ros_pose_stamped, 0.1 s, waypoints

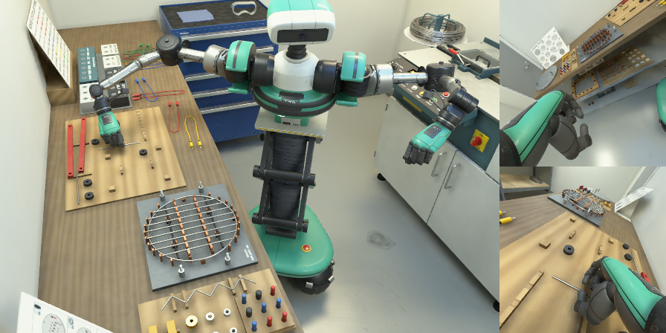R 269 -628 16, -10 18 -98, 85 53 1, 4, tips 18 33 106, 18 61 108, 6 43 74, -10 40 66, -21 39 59. L 371 420 195, 1 0 -100, -68 73 -1, 5, tips 18 -32 106, 18 -61 108, 6 -44 74, -10 -41 66, -22 -39 59. Base. Camera 1446 130 965, -76 -16 -63, -22 98 1
right_pose: {position: {x: 0.2685, y: -0.6278, z: 0.0164}, orientation: {x: -0.484, y: -0.869, z: -0.056, w: 0.090}}
right_gripper: {position: 0.0037}
right_thumb: {thumb_x: 0.0177, thumb_y: 0.0335, thumb_z: 0.1060}
right_index: {index_x: 0.0180, index_y: 0.0611, index_z: 0.1078}
right_middle: {middle_x: 0.0063, middle_y: 0.0433, middle_z: 0.0741}
right_ring: {ring_x: -0.0098, ring_y: 0.0402, ring_z: 0.0659}
right_little: {little_x: -0.0213, little_y: 0.0385, little_z: 0.0594}
left_pose: {position: {x: 0.3705, y: 0.4205, z: 0.1948}, orientation: {x: -0.365, y: 0.931, z: -0.003, w: 0.003}}
left_gripper: {position: 0.0051}
left_thumb: {thumb_x: 0.0178, thumb_y: -0.0324, thumb_z: 0.1060}
left_index: {index_x: 0.0182, index_y: -0.0614, index_z: 0.1083}
left_middle: {middle_x: 0.0064, middle_y: -0.0436, middle_z: 0.0740}
left_ring: {ring_x: -0.0095, ring_y: -0.0405, ring_z: 0.0656}
left_little: {little_x: -0.0215, little_y: -0.0394, little_z: 0.0592}
base: {forward: 0.0000, left: 0.0000, turn_left: 0.000}

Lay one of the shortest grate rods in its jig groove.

right_pose: {position: {x: 0.2685, y: -0.6278, z: 0.0144}, orientation: {x: -0.484, y: -0.869, z: -0.055, w: 0.090}}
right_gripper: {position: 0.0035}
right_thumb: {thumb_x: 0.0178, thumb_y: 0.0329, thumb_z: 0.1060}
right_index: {index_x: 0.0179, index_y: 0.0609, index_z: 0.1077}
right_middle: {middle_x: 0.0062, middle_y: 0.0434, middle_z: 0.0737}
right_ring: {ring_x: -0.0098, ring_y: 0.0402, ring_z: 0.0650}
right_little: {little_x: -0.0209, little_y: 0.0381, little_z: 0.0580}
left_pose: {position: {x: 0.3709, y: 0.4203, z: 0.1940}, orientation: {x: -0.361, y: 0.933, z: -0.003, w: -0.001}}
left_gripper: {position: 0.0055}
left_thumb: {thumb_x: 0.0179, thumb_y: -0.0317, thumb_z: 0.1065}
left_index: {index_x: 0.0182, index_y: -0.0606, index_z: 0.1083}
left_middle: {middle_x: 0.0064, middle_y: -0.0435, middle_z: 0.0741}
left_ring: {ring_x: -0.0096, ring_y: -0.0402, ring_z: 0.0653}
left_little: {little_x: -0.0211, little_y: -0.0397, little_z: 0.0584}
base: {forward: -0.0001, left: -0.0002, turn_left: 0.001}
